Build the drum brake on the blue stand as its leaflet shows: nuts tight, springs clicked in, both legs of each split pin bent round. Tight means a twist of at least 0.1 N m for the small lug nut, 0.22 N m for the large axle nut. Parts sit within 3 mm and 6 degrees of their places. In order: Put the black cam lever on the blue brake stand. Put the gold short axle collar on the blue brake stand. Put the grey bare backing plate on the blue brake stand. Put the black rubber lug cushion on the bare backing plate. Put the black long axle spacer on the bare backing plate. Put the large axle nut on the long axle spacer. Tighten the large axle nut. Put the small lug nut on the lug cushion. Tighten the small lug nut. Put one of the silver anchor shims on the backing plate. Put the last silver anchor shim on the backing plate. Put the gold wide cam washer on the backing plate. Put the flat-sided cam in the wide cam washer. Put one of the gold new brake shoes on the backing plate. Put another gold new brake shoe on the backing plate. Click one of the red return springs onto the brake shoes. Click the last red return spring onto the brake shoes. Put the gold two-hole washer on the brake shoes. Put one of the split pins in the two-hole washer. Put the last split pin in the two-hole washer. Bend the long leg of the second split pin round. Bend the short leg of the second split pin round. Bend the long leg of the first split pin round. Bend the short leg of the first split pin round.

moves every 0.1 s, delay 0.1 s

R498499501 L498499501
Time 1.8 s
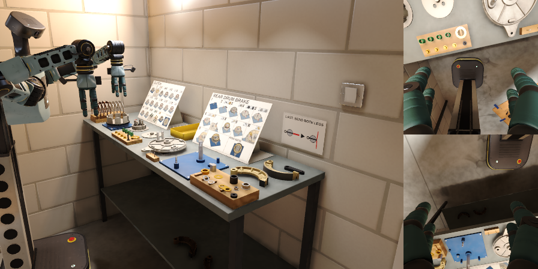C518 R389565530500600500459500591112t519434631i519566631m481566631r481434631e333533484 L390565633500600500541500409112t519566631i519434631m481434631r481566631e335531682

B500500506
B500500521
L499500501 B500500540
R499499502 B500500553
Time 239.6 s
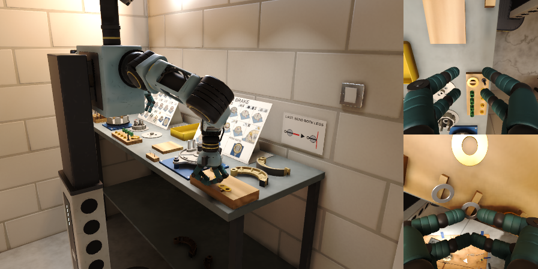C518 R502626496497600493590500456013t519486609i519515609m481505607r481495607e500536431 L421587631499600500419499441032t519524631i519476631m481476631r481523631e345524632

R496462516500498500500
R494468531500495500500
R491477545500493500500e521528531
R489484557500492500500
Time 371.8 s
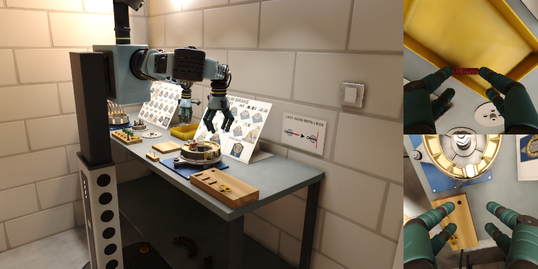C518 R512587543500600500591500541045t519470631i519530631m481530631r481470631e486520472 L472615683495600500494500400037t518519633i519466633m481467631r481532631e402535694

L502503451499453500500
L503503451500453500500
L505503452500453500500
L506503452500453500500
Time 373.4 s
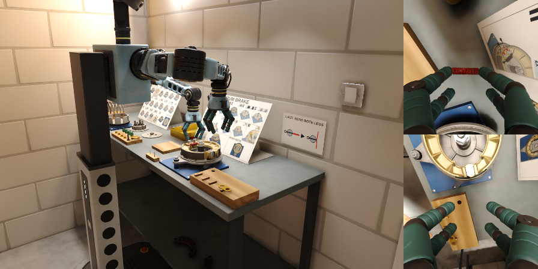C518 R513587543500600500591500541045t519470631i519530631m481530631r481470631e486520472 L487625624501600495593501538037t518519633i519466633m481467631r481532631e428549675

L505524482500482499500
L502514491500491499500
hold
hold
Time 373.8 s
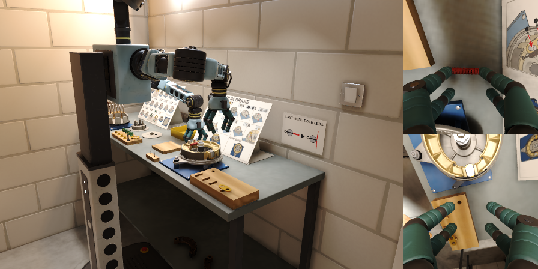C518 R513587543500600500591500541045t519470631i519530631m481530631r481470631e486520472 L488630621502600496588500548037t518519633i519466633m481467631r481532631e430553671

hold
hold
L498501501
L498503501
L498505501
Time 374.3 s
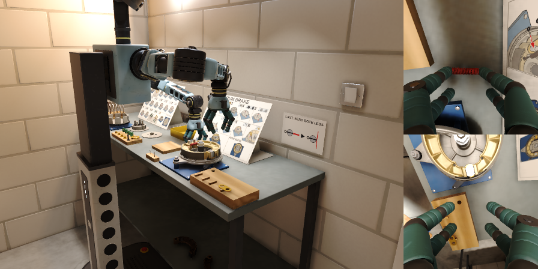C518 R513587543500600500591500541045t519470631i519530631m481530631r481470631e486520472 L488630621502600496588500548037t518519633i519466633m481467631r481532631e430554671

L499506501
L499506501
L499506501
L499505501
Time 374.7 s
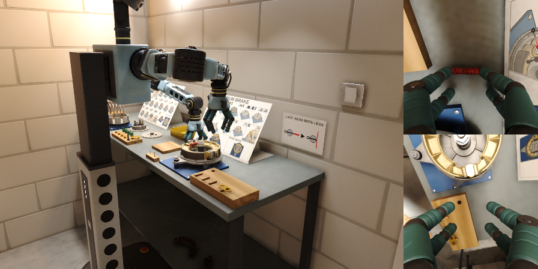C518 R513587543500600500591500541045t519470631i519530631m481530631r481470631e486520472 L488632621502600496588500548037t518519633i519466633m481467631r481532631e430554670

hold
L498499500
hold
hold
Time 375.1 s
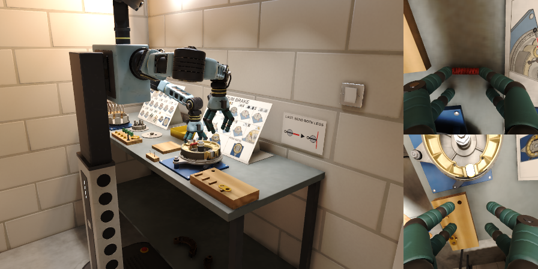C518 R513587543500600500591500541045t519470631i519530631m481530631r481470631e486520472 L488632621502600496588500548037t518519633i519466633m481467631r481532631e430554670

hold
hold
hold
R493504513t500498500i500502500m500502500r500498500 L499500501t500495499i500509499
R488508528500499500500 Lt500499500i500502500
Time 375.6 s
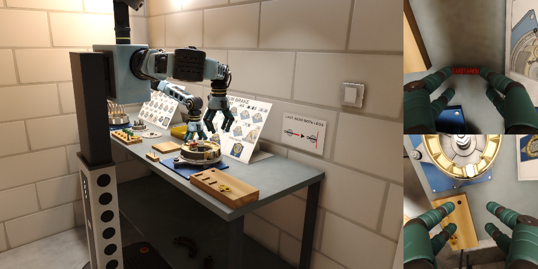C518 R512587544500600500591500541045t519469631i519531631m481530631r481469631e486520473 L488632621502600496588500548037t518519633i519466633m481467631r481532631e430554670

R482514545 Lt500501500i500498500m500498500r500502500
R479517556500498500500 Lt500504500i500496500m500496500r500504500
R476519562 Lt500509499i500494499m500493500r500507500
R475520564 Lt500524497i500486498m500486500r500514500
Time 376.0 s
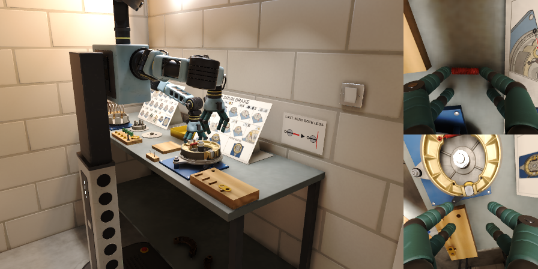C518 R507592559500600500590501543048t519468631i519532631m481532631r481468631e500529484 L488632622502600496588500548045t518523633i519462633m481464631r481536631e430554670

R474520565501498499500 Lt500525496i500491499m500491500r500509500
R473520565e532535567 L498498500t500512498i500499499m500497500r500503500
R473520565501498500500e525533570 L498494500t500500499i500506500m500505500r500496500
R474520564501498500500e518529571 L497488501t500495501i500507500
